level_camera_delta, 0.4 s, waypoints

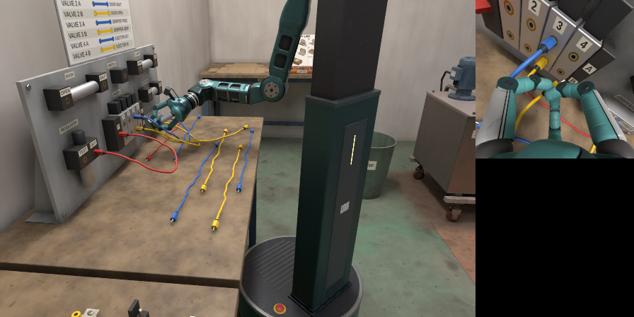R -322 375 1136, -89 44 -15, -13 6 99, 9, tips 0 -14 139, -7 -4 129, -14 8 139. Base. Camera 1290, -1 42 91, 100 2 0

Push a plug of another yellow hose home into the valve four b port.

R496500500500500500491t500511493i502501503m512493492 B500500500
